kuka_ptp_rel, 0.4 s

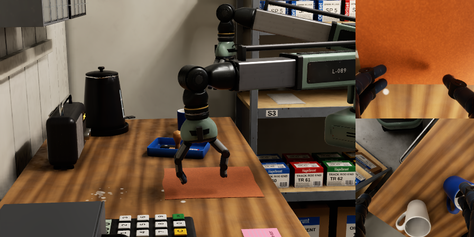R joints -27 102 234 0 -102 -63, 618 126 1063, 0 0 -100, 0 100 0, 126, tips 0 -75 146, 12 74 147, -12 74 147. L joints 64 90 143 -1 -96 -19, 286 657 931, -6 -8 -100, -71 -70 9, 83, tips 0 51 146, 12 -50 147, -12 -49 146. Torso joints 663. Camera -524 1639 1365, 66 -72 -22, -74 -67 -1

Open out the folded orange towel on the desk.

L: PTP_REL {A1 2.11, A2 0.01, A3 -22.5, A4 0.53, A5 3.04, A6 -1.96}
L: GRIP(83.5)
